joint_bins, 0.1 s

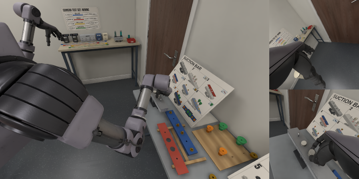R joints 19 13 96 10 -77 30, 586 -343 87, 8 25 -97, 91 -40 -3, 7, tips 15 31 124, 22 62 125, 5 45 63, -12 43 56, -28 40 51. L joints 48 28 98 29 -108 4, 592 425 346, 0 0 -100, -100 0 0, 96, tips 15 12 123, 26 -105 124, 5 -106 125, -16 -106 122, -40 -102 103. Torso joints 516. Base. Camera -51 -409 623, 74 27 -62, 35 -94 1

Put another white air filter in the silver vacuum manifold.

128 128 127 128 129 128 0 128 128 128 128 128 128 128 128 128 128 128 128 128 128 128 128 128 128 128 128 128 255 128 128 128 128 128 128 128 128 128 128 128 128 128 128 128 128 128 128 128
